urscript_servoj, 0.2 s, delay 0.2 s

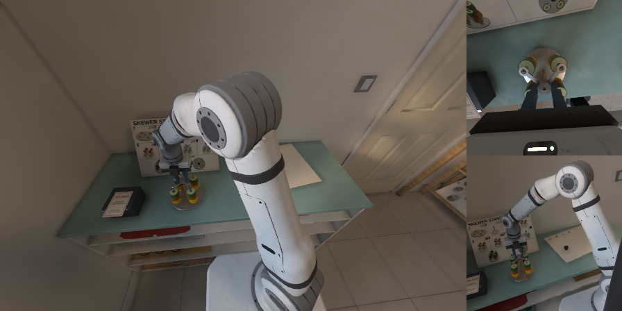R joints -41 22 107 0 51 43, 438 325 138, 0 0 -100, -5 -100 0, 27. Torso joints 455. Base. Camera 6 143 671, 72 -6 -69, -9 -100 0
servoj([-0.7101, 0.3827, 1.8594, -0.0001, 0.8968, 0.7554])
rq_move(193)
set_torso([0.455])
set_base([0.000, 0.000, 0.0000])

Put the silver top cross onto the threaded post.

servoj([-0.7115, 0.3990, 1.8694, -0.0002, 0.8705, 0.7569])
rq_move(255)
